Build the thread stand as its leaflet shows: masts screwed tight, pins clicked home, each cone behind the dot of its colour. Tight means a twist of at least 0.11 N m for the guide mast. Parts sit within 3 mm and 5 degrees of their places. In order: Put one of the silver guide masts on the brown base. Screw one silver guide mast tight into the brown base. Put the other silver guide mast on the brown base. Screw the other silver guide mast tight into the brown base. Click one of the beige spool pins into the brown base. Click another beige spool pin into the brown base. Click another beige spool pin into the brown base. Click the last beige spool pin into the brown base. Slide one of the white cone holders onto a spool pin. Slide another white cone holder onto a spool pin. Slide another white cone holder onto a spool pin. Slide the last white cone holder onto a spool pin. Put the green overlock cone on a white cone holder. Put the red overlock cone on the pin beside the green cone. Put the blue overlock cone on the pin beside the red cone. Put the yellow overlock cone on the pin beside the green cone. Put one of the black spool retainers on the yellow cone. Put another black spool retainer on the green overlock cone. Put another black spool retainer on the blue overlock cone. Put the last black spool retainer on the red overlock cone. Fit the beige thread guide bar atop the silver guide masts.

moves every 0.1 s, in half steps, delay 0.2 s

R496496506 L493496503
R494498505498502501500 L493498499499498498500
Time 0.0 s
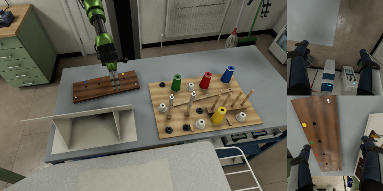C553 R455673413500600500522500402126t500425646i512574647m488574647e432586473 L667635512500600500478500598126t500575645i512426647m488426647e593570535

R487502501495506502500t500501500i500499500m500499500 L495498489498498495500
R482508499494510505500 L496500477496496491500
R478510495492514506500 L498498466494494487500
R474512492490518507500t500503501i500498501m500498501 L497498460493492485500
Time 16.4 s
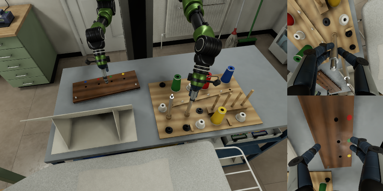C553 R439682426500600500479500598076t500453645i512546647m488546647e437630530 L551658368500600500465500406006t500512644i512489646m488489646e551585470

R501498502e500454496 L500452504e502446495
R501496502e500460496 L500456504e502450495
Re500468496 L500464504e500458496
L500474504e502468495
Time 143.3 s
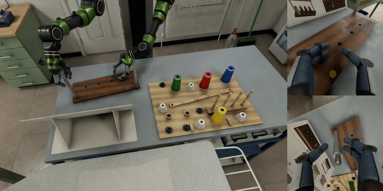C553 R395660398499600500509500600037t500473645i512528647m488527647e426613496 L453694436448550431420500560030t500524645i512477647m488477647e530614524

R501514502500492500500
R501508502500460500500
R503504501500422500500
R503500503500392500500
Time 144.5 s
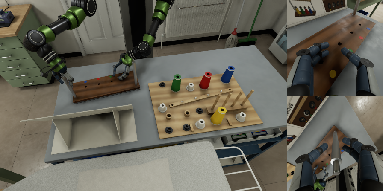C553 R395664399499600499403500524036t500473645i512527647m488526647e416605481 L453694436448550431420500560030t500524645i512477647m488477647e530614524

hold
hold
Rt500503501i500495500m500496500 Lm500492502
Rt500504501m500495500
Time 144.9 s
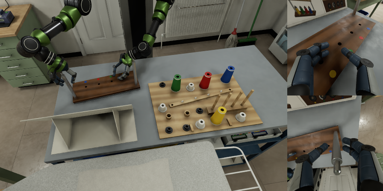C553 R395664399500600500401500487036t500473645i512527647m488526647e414601475 L453694435448550431420500560030t500524645i512477647m488477647e530614524

Rt500504500i500494500m500495500
Rt500505500i500494500m500495500
Rt500506500i500494500m500495500
Ri500494500m500495500
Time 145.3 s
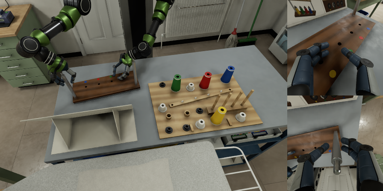C553 R395664399500600500401500487027t500477646i512521647m488522647e414601475 L453694436448550431420500560031t500524645i512477647m488477647e530614524

Rt500505500i500494500m500495500
Rt500506500i500494500m500495500
Rt500506500i500494500m500495500
Rt500506500i500499500m500495500 Lm500492502
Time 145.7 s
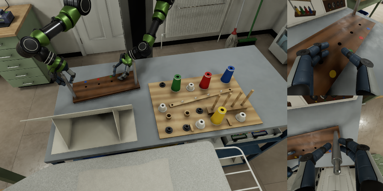C553 R395664399500600500401500487015t500483646i512514647m488516647e414601475 L453694436448550431420500560030t500524645i512477647m488477646e530614524

R501498502500506500500t500500499m500494499
R501498502500534500500t500506497i500493497m500496498
R501500502500566500500t500515493i500486494m500490495
R502498499500592500500t500520491i500484493m500487494
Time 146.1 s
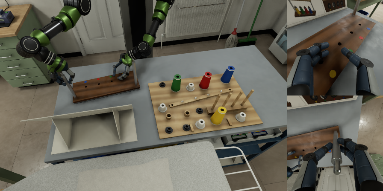C553 R395663399500600500401500489010t500486646i512513647m488512647e414601476 L453694436448550431420500560030t500524645i512477647m488477646e530614524

R502498499498602501500t500520490i500484493m500487494
R500496500498606501500t500521489i500483492m500485493
R500496500497606499500t500523487i500481491m500483492
R500496500497608499500t500524487i500480491
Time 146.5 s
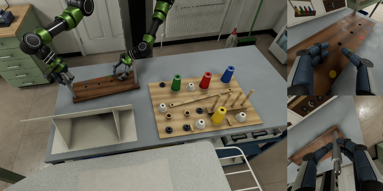C553 R395664399500600501407499537006t500488645i512511646m488511646e417607484 L453694435448550431420500560030t500524645i512477647m488477646e530614524

R500496500498606501500
R499496503498606501500m500483492
R499496503498606501500
R499496503498608501500
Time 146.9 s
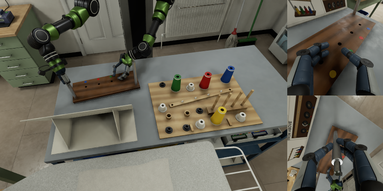C553 R395664398500600501445500584006t500488645i512511646m488511646e422612492 L453694435448550431420500560030t500524645i512477647m488477646e530614524

R499496503498602501500t500518491i500485493m500487494
R499494503498572501500t500506497i500495498m500496498
R499496503498540501500t500499500i500501500m500501500
R499496503499514503500t500498500i500502500m500502500
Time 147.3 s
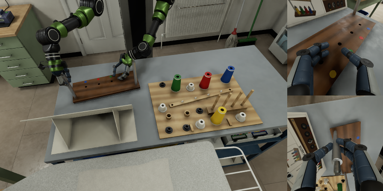C553 R395664398501600500502500600006t500488645i512511646m488511646e426614497 L453694435448550431420500560030t500524645i512477647m488477646e530614524

Rt500498500i500504500m500503500
Rt500497500i500504500m500504500
Rt500488500i500513500m500513500
Rt500488500m500514500
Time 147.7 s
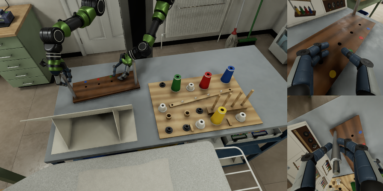C553 R394663398500600499513501599012t500484645i512514647m488514646e426614497 L453694436448550431420500560031t500524645i512477647m488477646e530614524

R503498501t500492500m500509500 Lm500492503
hold
R503498501500494500500
R503500501500460500500
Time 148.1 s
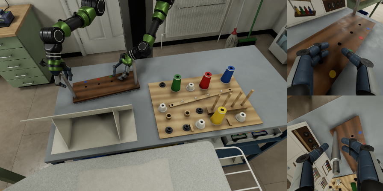C553 R394663399500600500513501599035t500473645i512525647m488526646e426614497 L453694436448550431420500560031t500524645i512477647m488477647e530614524

R503500503502420499500
R503500501500390500500
R504498500500376500500 Lm500492502
R504498500499372498500
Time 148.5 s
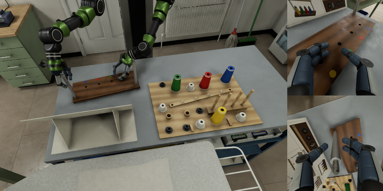C553 R395664399499600500487499599036t500473645i512526647m488526646e424613495 L453694436448550431420500560031t500524645i512477647m488477647e530614524

R503496501499372498500
R503496501499372498500
R501498502499372498500
R502498504500372500500
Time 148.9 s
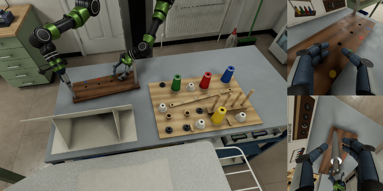C553 R395664399499600500419499558036t500473645i512526647m488526646e418609487 L453694436448550431420500560030t500524645i512477647m488477647e530614524

R502498504502378499500
R504496505502412499500
hold
R502498504 Lm500492502
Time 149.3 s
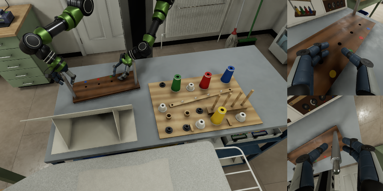C553 R395664399500600499400499494036t500473645i512526647m488526646e414602477 L453694436448550431420500560030t500524645i512477647m488477647e530614524

Rt500504500i500496500m500497500
Rt500505500i500495500m500496500
Ri500495500
Rt500505500i500495500m500496500
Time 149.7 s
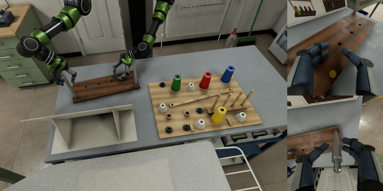C553 R395663400500600500401500487032t500475645i512524647m488525646e414601476 L453694436448550431420500560030t500524645i512477647m488477647e530614524

Rt500505500i500495500m500496500
Ri500495500m500496500
Rt500505500i500495500m500496500
Rt500505500i500495500m500496500
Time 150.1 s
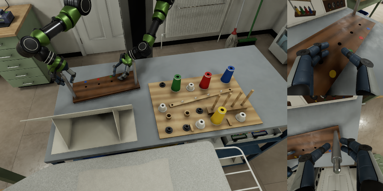C553 R395663399500600500401500487021t500481645i512518647m488520646e414601476 L453694436448550431420500560031t500524645i512477647m488477647e530614524

Ri500495500m500496500
Rt500505500i500499500m500496500
R503498501500506500500t500499500m500496500
R502500499500534500500t500499500m500496501
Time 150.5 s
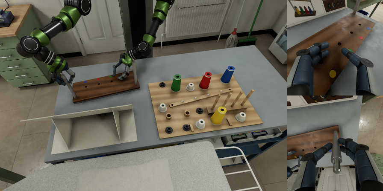C553 R395663399500600500401500487013t500485646i512515647m488516646e414601476 L453694436448550431420500560031t500524645i512477647m488477647e530614524

R500500500500566500500m500496500
R502500499500592500500m500495500
R502498499497602499500t500505498i500496498m500497498
R504498498497606499500t500513494i500490496m500492496
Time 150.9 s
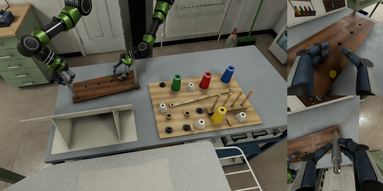C553 R395664399500600500401500516011t500484646i512515647m488511647e415604480 L453694436448550431420500560030t500524645i512477647m488477647e530614524

R501496497497606499500t500516493i500488495m500490495
R499496498498606501500t500517492i500487495m500488495
R499496498498606501500
R497496499498606501500
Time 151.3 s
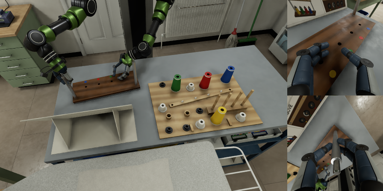C553 R395664399500600500423500564007t500487644i512513646m488510645e419610489 L453694436448550431420500560031t500524645i512477647m488477647e530614524

R497496499498606501500m500490496
R496496502498606501500
R496494502498600501500t500518491i500486494m500488494
R496494502498572501500t500521490i500484493m500486494 Lm500492502
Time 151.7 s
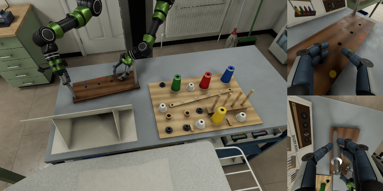C553 R395664398500600500474500596006t500487644i512512646m488509646e424613495 L453694435448550431420500560030t500524645i512477647m488477647e530614524

Rt500523488i500482492m500484492
hold
hold
Rm500485493
